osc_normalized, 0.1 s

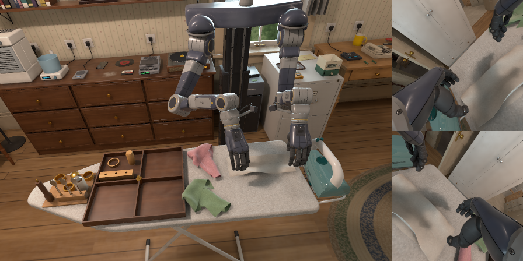R 542 -113 956, -1 0 -100, 98 21 -1, 66, tips 15 7 124, 21 87 125, 4 87 125, -13 87 122, -28 90 109. L 546 92 957, -1 0 -100, -98 21 1, 66, tips 15 -6 124, 21 -87 125, 4 -88 125, -13 -88 122, -28 -90 109. Base. Camera 1173 -302 1649, -77 3 -64, 8 100 -5

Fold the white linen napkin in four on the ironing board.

[-0.002, 0.001, 0.001, 0.000, 0.000, 0.000, -0.36, 0.000, 0.000, 0.000, 0.000, 0.000, 0.000, 0.000, 0.000, 0.000, 0.000, 0.000, 0.000, 0.000, 0.000, 0.000, -0.002, 0.001, 0.001, 0.000, 0.000, 0.000, -0.38, 0.000, 0.000, 0.000, 0.000, 0.000, 0.000, 0.000, 0.000, 0.000, 0.000, 0.000, 0.000, 0.000, 0.000, 0.000, 0.000, 0.000, 0.000]
